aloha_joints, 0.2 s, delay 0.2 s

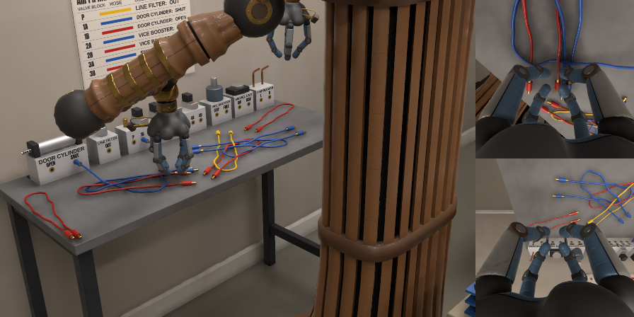R joints 70 61 -72 125 70 -115 -1, 570 -367 274, 11 1 -99, 70 71 8, 33, tips 0 -26 178, 26 0 179, 0 26 179, -26 0 179. L joints 56 63 -107 119 58 -89 -97, 530 179 38, 0 0 -100, 96 28 0, 34, tips 0 27 179, 26 0 179, 0 -27 179, -26 0 179. Torso joints 385. Base. Camera -836 1109 766, 69 -60 -40, -67 -74 -4
[0.982, 1.099, -1.868, 2.074, 1.017, -1.556, -1.687, 0.17, 0.000, 0.027, 0.179, 0.026, 0.000, 0.179, 0.000, -0.027, 0.179, -0.026, 0.000, 0.179, 1.220, 1.073, -1.249, 2.182, 1.215, -2.013, -0.023, 0.17, 0.000, -0.026, 0.178, 0.026, 0.000, 0.179, 0.000, 0.026, 0.179, -0.026, 0.000, 0.179, 0.385, 0.000, 0.000, 0.000]

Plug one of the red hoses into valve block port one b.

[0.995, 1.081, -1.904, 2.059, 0.985, -1.533, -1.688, 0.17, 0.000, 0.027, 0.179, 0.027, 0.000, 0.179, 0.000, -0.026, 0.179, -0.026, 0.000, 0.179, 1.220, 1.073, -1.249, 2.182, 1.214, -2.012, -0.023, 0.17, 0.000, -0.026, 0.178, 0.026, 0.000, 0.179, 0.000, 0.026, 0.179, -0.026, 0.000, 0.179, 0.385, 0.000, 0.000, 0.000]
